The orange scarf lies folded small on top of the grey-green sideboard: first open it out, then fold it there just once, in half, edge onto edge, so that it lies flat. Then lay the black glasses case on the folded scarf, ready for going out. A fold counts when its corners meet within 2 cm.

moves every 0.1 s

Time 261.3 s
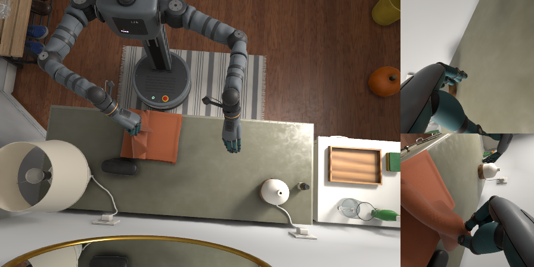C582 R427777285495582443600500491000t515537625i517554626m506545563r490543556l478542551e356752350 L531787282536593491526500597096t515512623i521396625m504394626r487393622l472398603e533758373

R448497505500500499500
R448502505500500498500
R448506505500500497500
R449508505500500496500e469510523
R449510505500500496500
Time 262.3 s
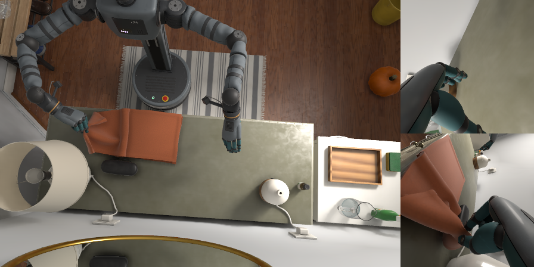C582 R374790290511580442598481492000t515537625i517554626m506545563r490543556l478542551e324768376 L531787282536593491526500597096t515512623i521396625m504394626r487393622l472398603e533758373

R465527504499500492500e493513514
R468526503499500492500e495510513
R471525503499500492500
R474524503500500492500
R478522503500500493500
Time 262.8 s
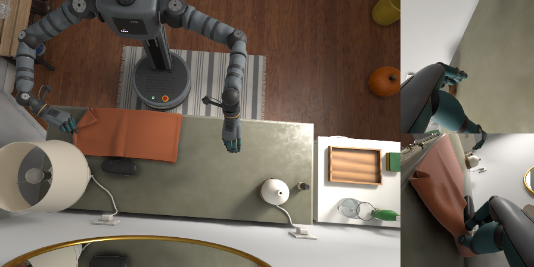C582 R358803291523577441593465492000t514537625i517554626m506545563r490543556l478542551e321775384 L531787282536593491526500597096t515512623i521396625m504394626r487393622l472398603e533758373

R483519502499500494500
R487516502499500495500
R489514502500500495500t503523491
R492509502500500497500t502517494i502482493m500500502r500499502l500499501
R495504502t501509497i500492497m500499507r500499504l500499503
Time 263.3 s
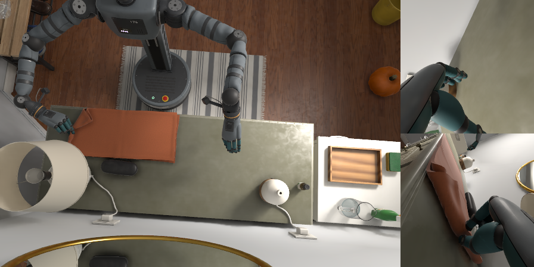C582 R353810291530574440590457492000t514538625i516555627m506545564r490542557l478541552e322780384 L531787282536593491526500597096t515512623i521396625m504394626r487393622l472398603e533758373

R496501502t501497499i499505499m500499507r500497507l501498506
R496501502t501501500i500499499m500500506r500498507
R493500501t502496499i500504498m500500506r500499505
R490500502i500501499m500499504r500500502l500500502
R487500502t501491499i499507498m500500502r500500502l500500502
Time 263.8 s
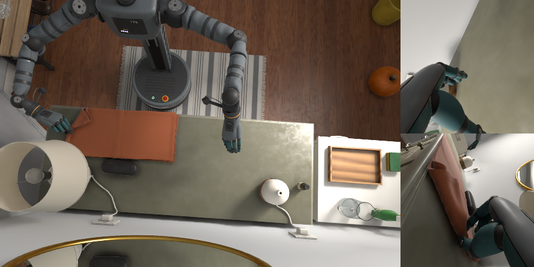C582 R349810292529574440590458492003t515534624i516560625m506543574r490540565l479540558e322780384 L531787282536593491526500597096t515512623i521396625m504394626r487393622l472398603e533758373

R484498503t500496500i499504499
R484494503t499493500i499508500
R485491502t500491500i500510501
R491494502t500490500i500510501
hold
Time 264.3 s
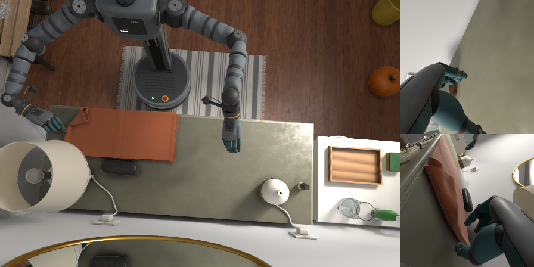C582 R342807292530574440590458492022t515521624i515573625m506544574r490540566l479539559e322779382 L531787282536593491526500597096t515512623i521396625m504394626r487393622l472398603e533758373

hold
R500500501
hold
R501499502500500501500t500497500i500503500
R503489502500500505500
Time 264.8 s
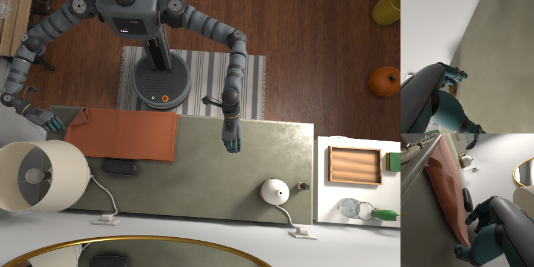C582 R342806292528575440591459492027t515518624i515575625m506544574r490540566l479539559e322778382 L531787282536593491526500597096t515512623i521396625m504394626r487393622l472398603e533758373

R507478501500500510500
R521475501501500514500t500497500i500503500e495480501
R535478500501500515500e497480499
R545486499501500512500
R551495499501500509500
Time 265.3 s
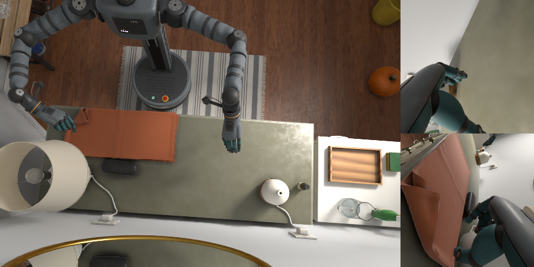C582 R358796291509581442598482491032t515515624i515579625m506544574r490540566l479539559e320770383 L531787282536593491526500597096t515512623i521396625m504394626r487393622l472398603e533758373

R554499498500500508500
R553499498500500508500
R553499499501500508500
R553499499501500507500e519490472
R553501498500500505500e523490470
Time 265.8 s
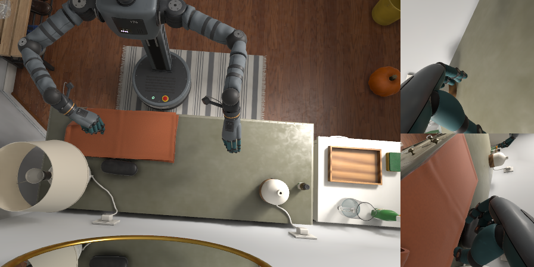C582 R387795289497582443600498491032t515515624i515579625m506544574r490540566l479539559e327767371 L531787282536593491526500597096t515512623i521396625m504394626r487393622l472398603e533758373

R552502498500500504500
R551505498500500502500
R551506498
R551506498
R550505498
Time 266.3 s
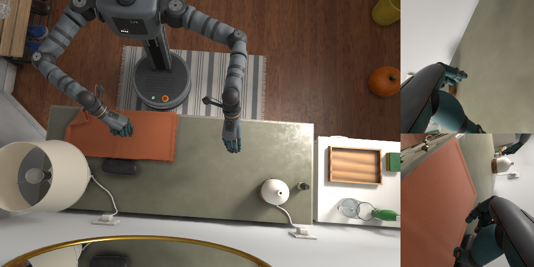C582 R416798287495582443600501491032t515515624i515579625m506544574r490540566l479539559e342766357 L531787282536593491526500597096t515512623i521396625m504394626r487393622l472398603e533758373

R550506498499501500500e538494478
R551506498e542496480
R551506498500500500500e544497483
R550506498500500500500e547500486
R550506497e550499489
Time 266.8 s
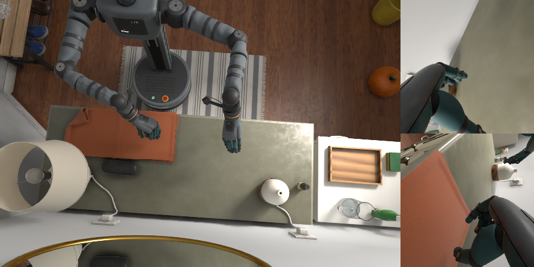C582 R445801284493582444600502490032t515515624i515579625m506544574r490540566l479539559e365764346 L531787282536593491526500597096t515512623i521396625m504394626r487393622l472398603e533758373

R550505498e552500493
R548505498499500500500e552501498
R545506498e553501502
R538505498e546500506
R528504500
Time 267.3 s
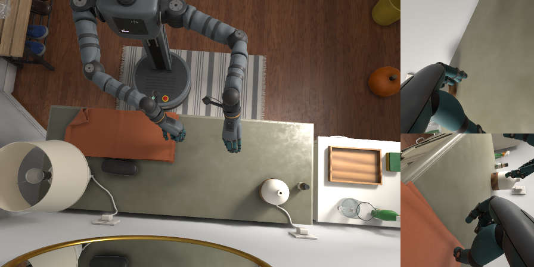C582 R470803282493582443599502490032t515515624i515579625m506544574r490540566l479539559e392764346 L531787282536593491526500597096t515512623i521396625m504394626r487393622l472398603e533757373

R513501500
R502500501
hold
R498501503500500500500
hold
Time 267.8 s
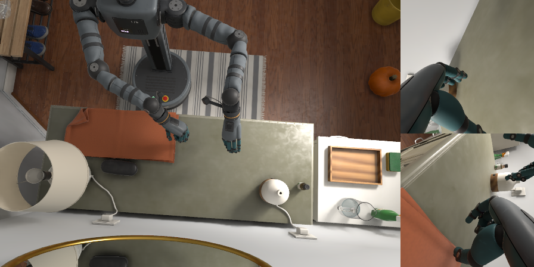C582 R472803281493582443599502490032t515515624i515579625m506544574r490540566l479539559e397764346 L531787282536593491526500597096t515512623i521396625m504394626r487393622l472398603e533757373

R498501503
R492505505
R486509507
R484512507
R487513507
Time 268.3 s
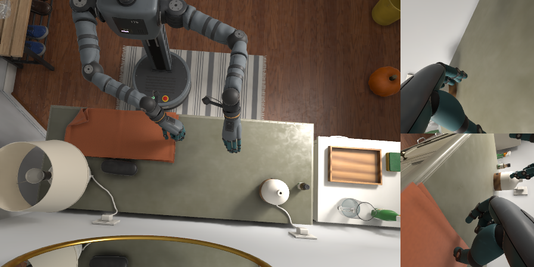C582 R468808284493582443599502490032t515515624i515579625m506544574r490540566l479539559e390766345 L531787282536593491526500597096t515512623i521396625m504394626r487393622l472398603e533757373

R492512505
R496511503
R498507503
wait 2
Rt501501500
Rt501505500i500495500m500500499r500500499
